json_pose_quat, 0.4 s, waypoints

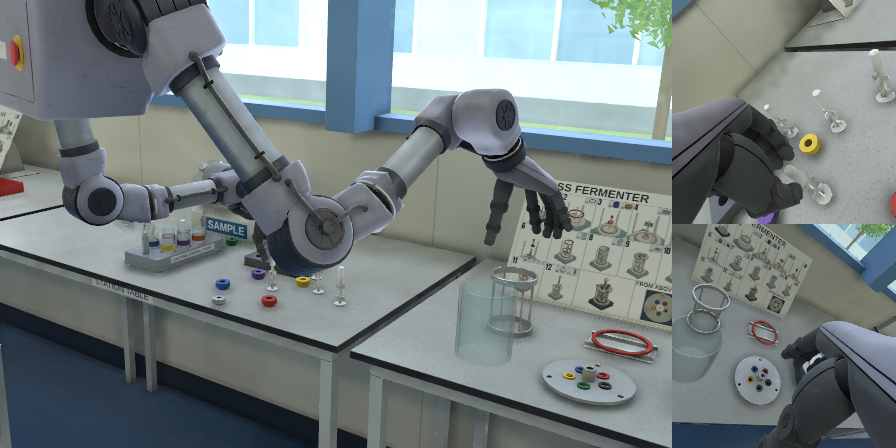R 551 -419 1104, 0 0 -100, 100 -9 0, 96, tips 15 -12 123, 26 105 124, 5 106 125, -16 106 122, -40 102 103. L 521 252 891, 8 0 -100, -100 0 -8, 24, tips 15 -28 124, 22 -67 125, 5 -66 125, -11 -40 66, -27 -38 59. Base. Camera -370 -1117 1425, 60 76 -27, 79 -61 3
{"right": {"position": [0.551, -0.419, 1.104], "rotation": [0.001, -0.737, -0.675, 0.000], "gripper": 0.096, "thumb": [0.015, -0.012, 0.123], "index": [0.026, 0.105, 0.124], "middle": [0.005, 0.106, 0.125], "ring": [-0.016, 0.106, 0.122], "little": [-0.040, 0.102, 0.103]}, "left": {"position": [0.521, 0.252, 0.891], "rotation": [0.026, -0.706, 0.707, -0.029], "gripper": 0.024, "thumb": [0.015, -0.028, 0.124], "index": [0.022, -0.067, 0.125], "middle": [0.005, -0.066, 0.125], "ring": [-0.011, -0.040, 0.066], "little": [-0.027, -0.038, 0.059]}, "base": [0.000, 0.000, 0.000]}

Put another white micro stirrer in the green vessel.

{"left": {"position": [0.521, 0.251, 0.885], "rotation": [0.026, -0.707, 0.707, -0.029], "gripper": 0.022, "thumb": [0.015, -0.030, 0.124], "middle": [0.005, -0.065, 0.125], "little": [-0.027, -0.038, 0.060]}}
